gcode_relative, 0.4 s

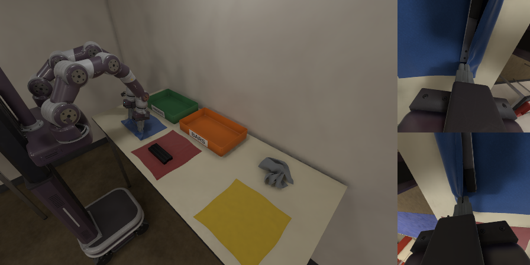R 399 -87 42, -29 0 -96, 96 0 -29, 2. L 425 81 49, -29 0 -96, -96 0 29, 1. Base. Camera 28 -1043 760, 53 58 -62, 72 -69 -3

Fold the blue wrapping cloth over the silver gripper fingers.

T1 G91 G1 X6.8 Y0.5 Z-9.2 A-0.1 B3.3 C-0.1 S0.0
T2 G91 G1 X10.9 Y-0.6 Z-18.8 A-0.3 B3.0 C0.0 S0.0
